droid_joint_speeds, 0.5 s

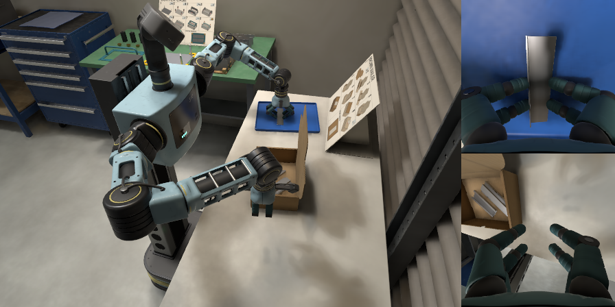R joints 117 59 -113 110 -64 77 -54, 434 -190 978, -5 25 -97, 18 -95 -26, 36, tips 18 -26 131, 19 26 131, -19 26 131, -19 -26 131. L joints 65 96 -88 106 -94 67 23, 351 489 797, 0 0 -100, 98 22 0, 22, tips 19 20 108, 19 -18 107, -19 -19 107, -19 20 109. Torso joints 649. Base. Camera 559 -737 1687, -27 69 -67, 95 32 -6

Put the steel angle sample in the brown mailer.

[0.00, 0.00, 0.00, 0.00, 0.00, 0.00, 0.00, 0.68, 0.000, 0.000, 0.000, 0.000, 0.000, 0.000, 0.000, 0.000, 0.000, 0.000, 0.000, 0.000, 0.10, 0.09, 0.19, 0.18, 0.06, 0.28, -0.02, 0.97, 0.000, -0.009, -0.007, 0.000, -0.002, 0.008, 0.000, -0.002, 0.009, 0.000, -0.010, -0.010, 0.000, 0.000, 0.000, 0.000]
